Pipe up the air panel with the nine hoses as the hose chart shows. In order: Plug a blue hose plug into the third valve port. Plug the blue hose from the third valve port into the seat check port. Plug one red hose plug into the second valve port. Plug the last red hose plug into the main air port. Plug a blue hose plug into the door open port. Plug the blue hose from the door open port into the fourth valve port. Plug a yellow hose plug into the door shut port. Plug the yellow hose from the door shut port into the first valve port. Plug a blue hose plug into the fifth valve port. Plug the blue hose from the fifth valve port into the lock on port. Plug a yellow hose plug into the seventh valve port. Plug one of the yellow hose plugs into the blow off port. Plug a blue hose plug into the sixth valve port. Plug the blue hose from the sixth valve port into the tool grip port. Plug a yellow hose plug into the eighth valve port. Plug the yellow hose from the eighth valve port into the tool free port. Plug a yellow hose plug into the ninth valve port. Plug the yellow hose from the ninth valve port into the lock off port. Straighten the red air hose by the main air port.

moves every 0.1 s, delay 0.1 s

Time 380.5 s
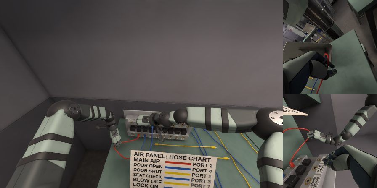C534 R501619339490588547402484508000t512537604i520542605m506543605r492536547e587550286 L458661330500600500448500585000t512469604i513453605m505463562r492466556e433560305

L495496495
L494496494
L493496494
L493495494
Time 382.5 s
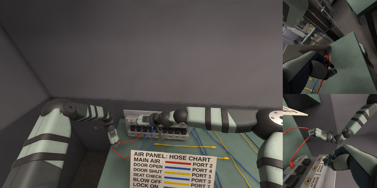C534 R501619339490588547402484508000t512537604i520542605m506543605r492536547e587550286 L456660328500600500448500585000t512469604i513453605m505463562r492466556e432558304

hold
hold
hold
hold
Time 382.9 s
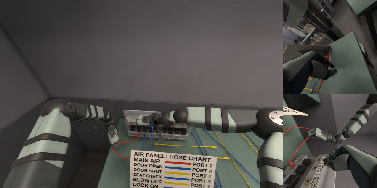C534 R501619339490588547402484508000t512537604i520542605m506543605r492536547e587550286 L456660328500600500448500585000t512469604i513453605m505463562r492466556e432558304

hold
hold
Li500501500
hold
hold
hold
hold
hold
Li500502499
hold
hold
Li500502500
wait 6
L498499498i500504499
L498499499500499500500t500496500i501506499
L498499501
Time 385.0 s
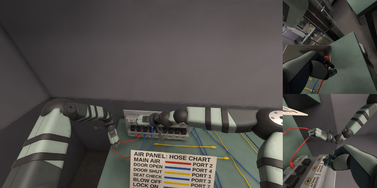C534 R501619339490588547402484508000t512537604i520542605m506543605r492536547e587550286 L456660328500600500448500585000t512469604i513453606m505463562r492466556e432558304

L498498503500499499500i501505499
L498498504500498499500t500496500i501505498
L498498504501498499500i501505498
L498499504501498499500t500496500
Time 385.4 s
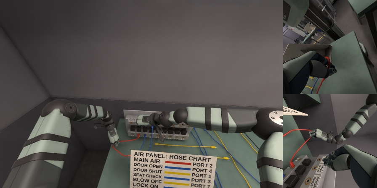C534 R501619339490588547402484508000t512537604i520542605m506543605r492536547e587550286 L456659330500600500446500584000t512466605i514456605m505463562r492466556e431559304

L498499504t500495500i500504499
L499499505500498500500t500494499
L499498505501498500500t501494499
L500498505501498499500i501506498
